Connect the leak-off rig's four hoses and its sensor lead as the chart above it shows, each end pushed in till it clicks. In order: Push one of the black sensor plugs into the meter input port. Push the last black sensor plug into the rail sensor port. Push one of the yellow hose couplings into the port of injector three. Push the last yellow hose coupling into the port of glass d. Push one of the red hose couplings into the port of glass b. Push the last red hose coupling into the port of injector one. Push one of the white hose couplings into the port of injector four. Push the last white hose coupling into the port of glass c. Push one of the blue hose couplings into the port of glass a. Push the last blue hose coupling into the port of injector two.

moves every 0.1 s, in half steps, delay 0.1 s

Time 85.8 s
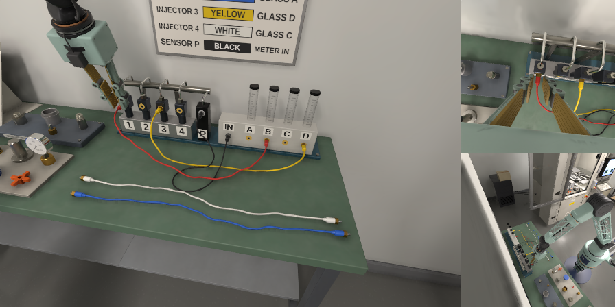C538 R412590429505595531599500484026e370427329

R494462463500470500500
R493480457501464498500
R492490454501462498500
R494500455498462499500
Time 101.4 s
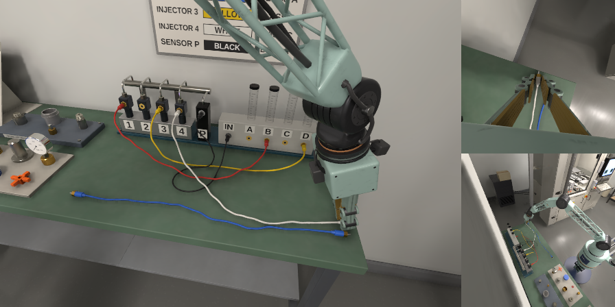C538 R574622344535593506503505400013e455476301

hold
hold
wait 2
R499478502500494500500
R498456506500488500500
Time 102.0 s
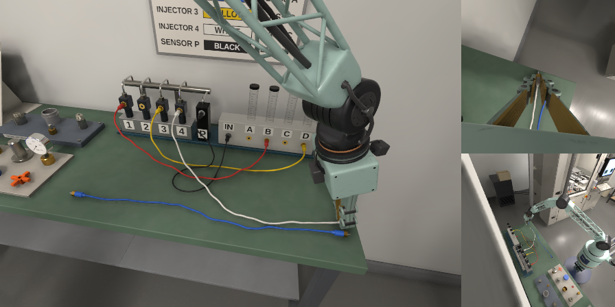C538 R574622344535593506504505400012e455476301

R490442514499478502500
R482448526499468502500
R478456535499464502500
R477458539499462502500
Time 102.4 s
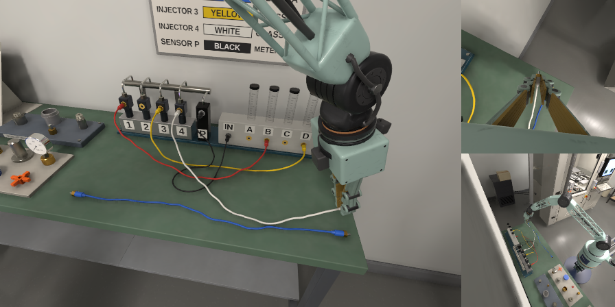C538 R572611348534593511522504403012e452470299

R475466539499462502500
R472470540499462502500
R472476542502462501500
R471480544499462502500
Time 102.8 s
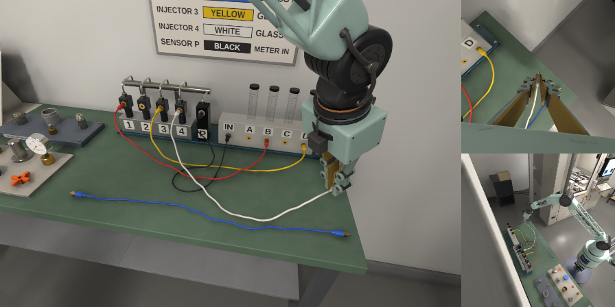C538 R566604357530594519548502412012e449465299

R470488548499462502500
R467494551499464502500
R467502553501464502500
R464504554502462501500
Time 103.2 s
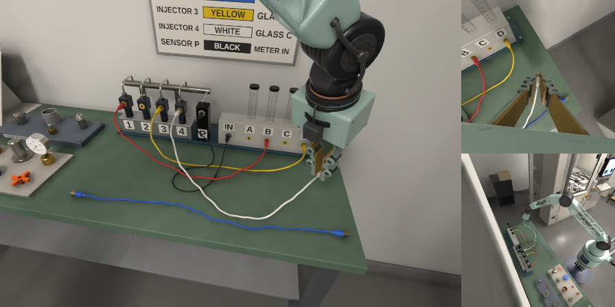C538 R560602367523594525569501428012e447465301

R464508556500462500500
R461510558500462500500
R461512558500462500500
R463514558502464501500
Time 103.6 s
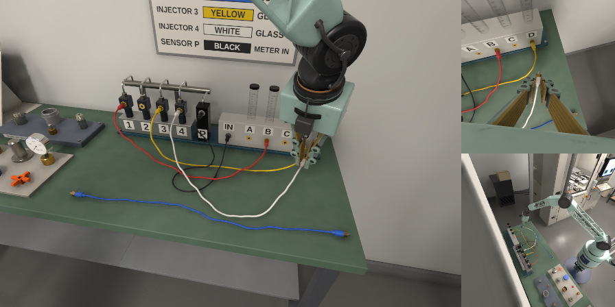C538 R552603379516594529587500450012e446466306

R468516562502464501500
R475520566500464500500
R488530572500468500500
R501534571502476501500
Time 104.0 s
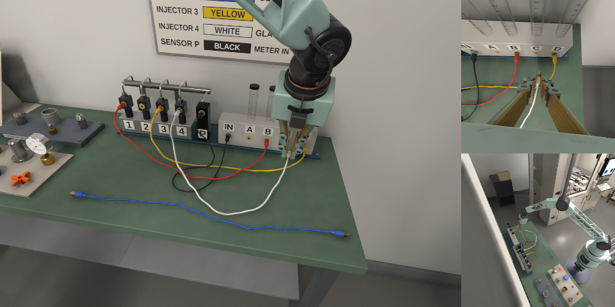C538 R546607392509595532597500475012e447472312

R509526558502486501500
R507512541504494499500
R503502519
R501500504
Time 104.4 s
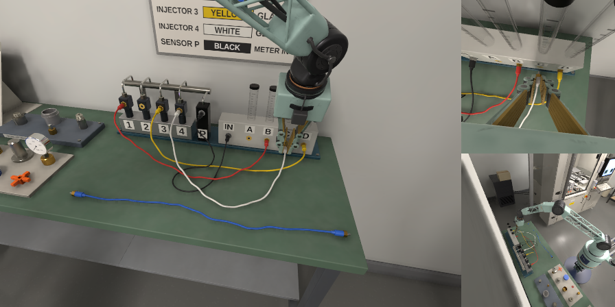C538 R547612403505595532599501484012e450484320

hold
R501500498500500500500
R502500501
R503500505
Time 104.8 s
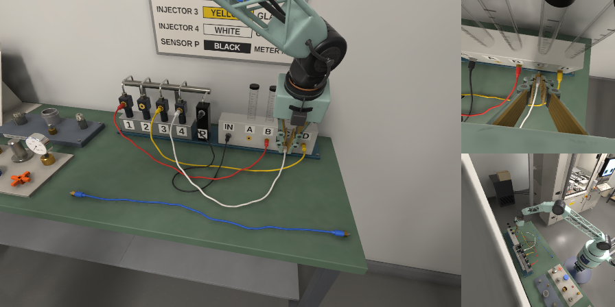C538 R547612403505594533599500484012e450483320

R504500509498500499500
R502500509
R502500509
R501500511
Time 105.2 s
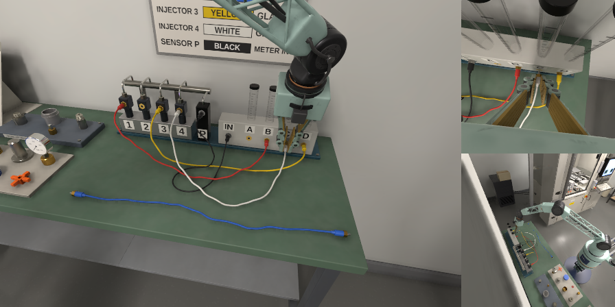C538 R547612405505595532599500484012e450485321

R503500513
R502500515
R503500518
R503500518
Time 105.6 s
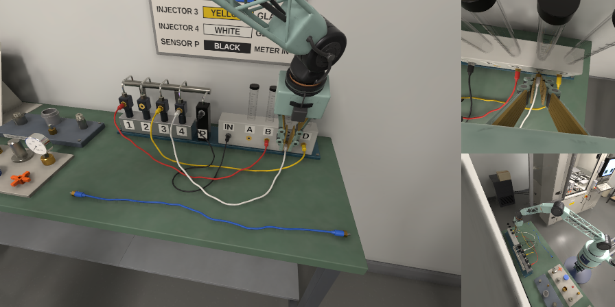C538 R548612406505595531599500484012e451486322

R503500518502500499500
R503500518
R503500518
R503500513
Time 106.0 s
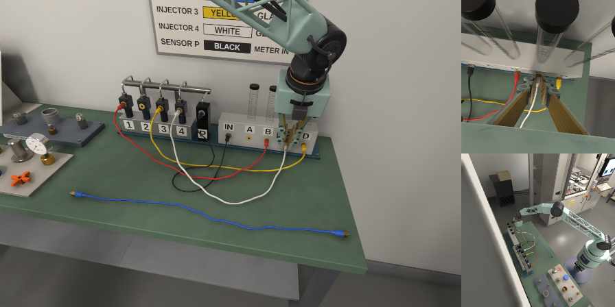C538 R548612408505595531599500484012e451488323

R503500511
R502500507
R502500501
hold
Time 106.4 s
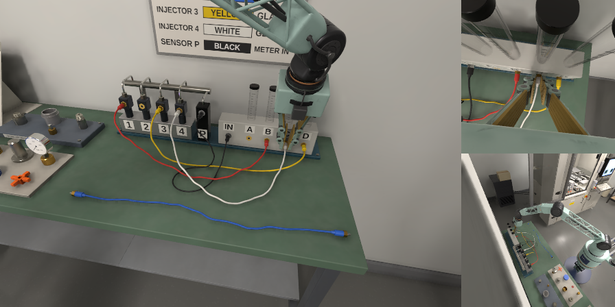C538 R548612408505595532599500484012e451488323

R499500502
hold
hold
R499500502502500501514
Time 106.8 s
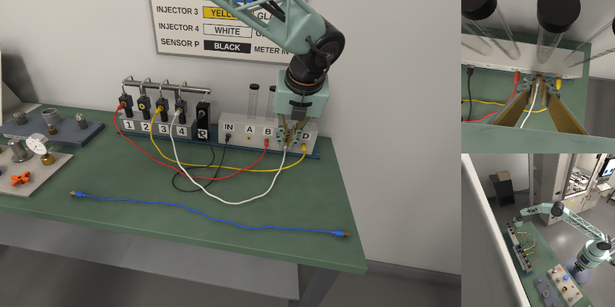C538 R548612408505595532599500484012e451487323

hold
hold
hold
hold
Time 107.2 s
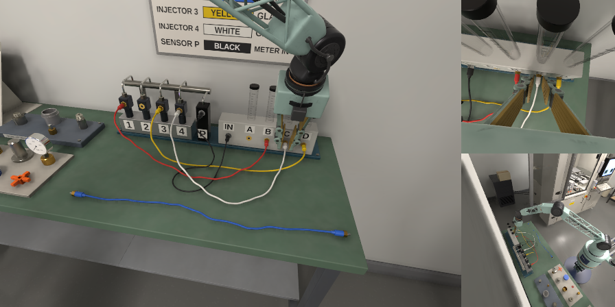C538 R548612408505594533599500484026e451487323

hold
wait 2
R500478494500504500500
R500458485500510500500
R505448466500520500500
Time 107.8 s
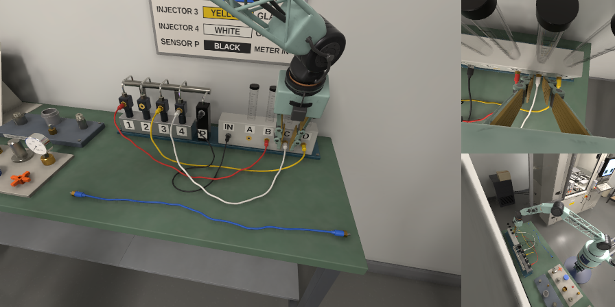C538 R548611408505594533599500483026e450486322

R510462451499530502500
R514476444499534502500
R516484442499536502500
R519494441499538502500
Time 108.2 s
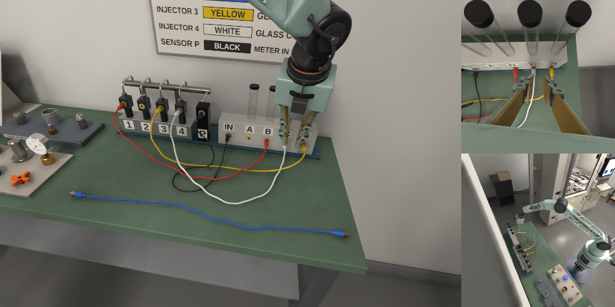C538 R549602399511594532593501464026e447475316

R519494441499538502500
R516492442500536500500
R516494442498536499500
R516494442498538501500
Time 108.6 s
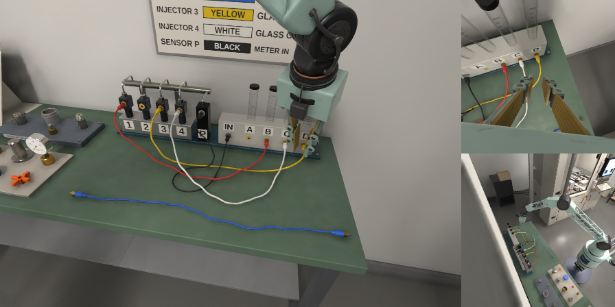C538 R553600386519594529580503440026e445468311

R516494444498538501500
R516498444500536500500
R516496444500536500500
R517496440498538499500
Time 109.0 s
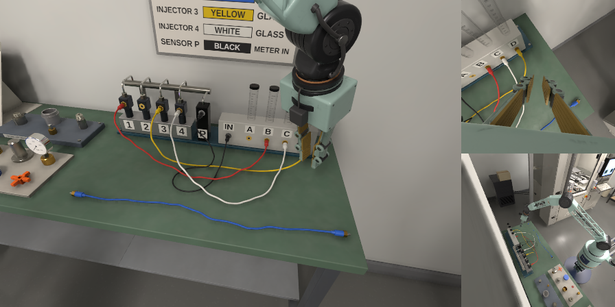C538 R557599374525594524561504421026e444463306

R516496442498538499500
R516496442498538499500
R516498442498536499500
R517506440498536499500
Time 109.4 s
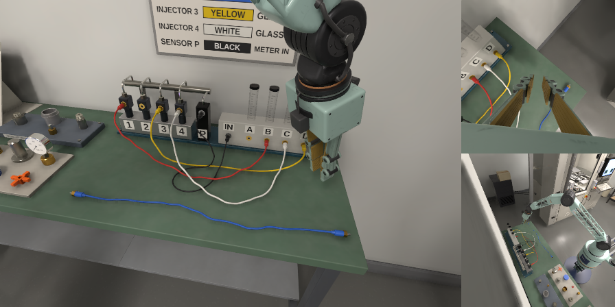C538 R560598362531594517537505407026e443460302

R517510438498538499500
R520514437500538500500
R518520436500538500500
R517526438498534499500
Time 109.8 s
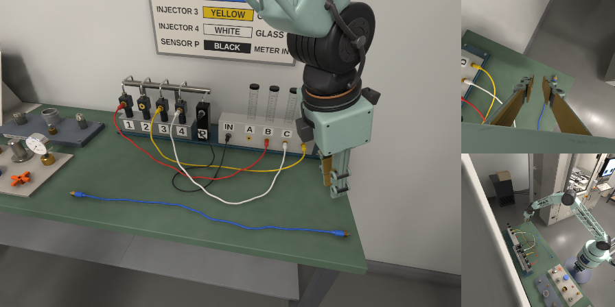C538 R564600349534594509511506401026e444459299

R516530444498530499500
R512524456498524499500
R507516469498516499500
R502506486
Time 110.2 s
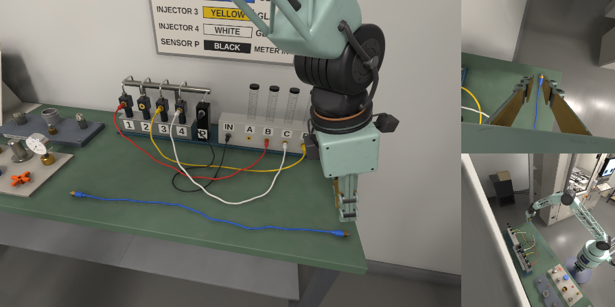C538 R567606337535594502489507401026e447462297

R501504496
hold
R499500502498502499500
hold
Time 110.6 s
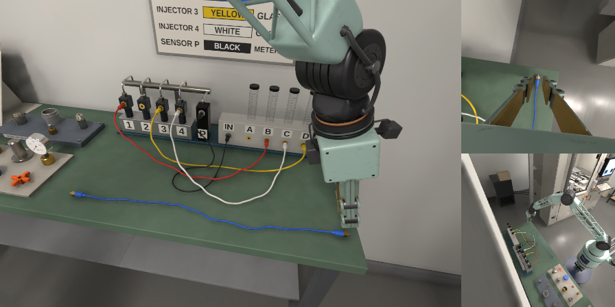C538 R568607335535594501486506401026e447462296

hold
R502526501
R501550502500502500500
R501566502
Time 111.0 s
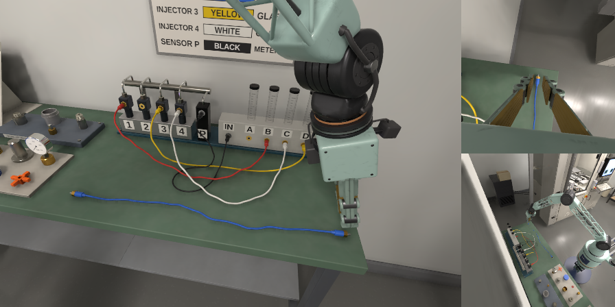C538 R568608335536593500485505401026e448463297

R499560504
R499546504
R499534502
R500514500
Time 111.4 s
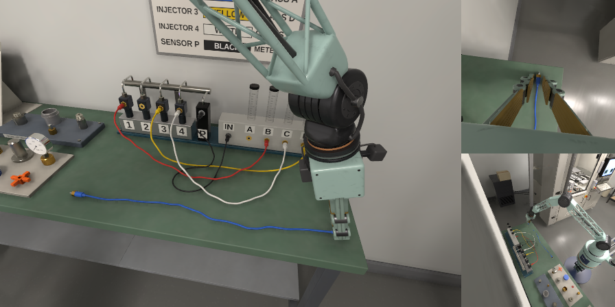C538 R568621336535594499484505401026e452470299

hold
hold
R500504500500500500474
hold
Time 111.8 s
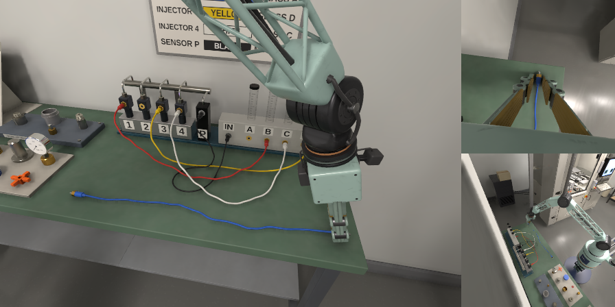C538 R568622336536593499484505401026e452470300

hold
hold
hold
hold
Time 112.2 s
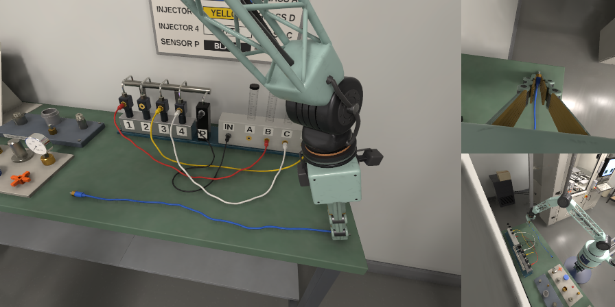C538 R568622336536593499484505401013e452471300

hold
hold
R499478502500494500500
R496456505500486500500
R483442516499476502500
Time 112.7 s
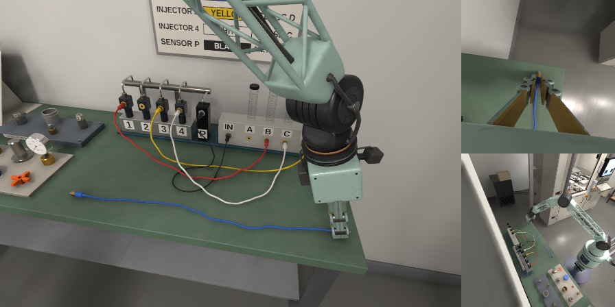C538 R568620337536593500487505401012e452470300

R473450530499468502500
R464460540499462502500
R461464543499462502500
R461468543499462504500
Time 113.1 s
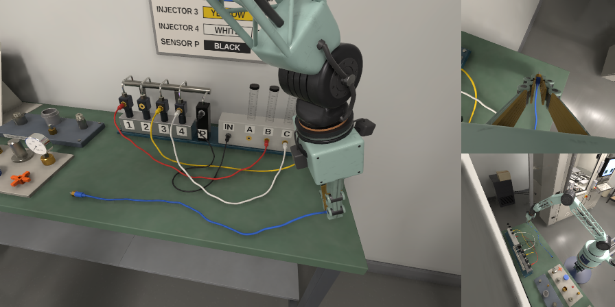C538 R561609343535593507511504401012e446461298

R462470546499462504500
R460472547499460502500
R457478550501460502500
R452484553501462502500
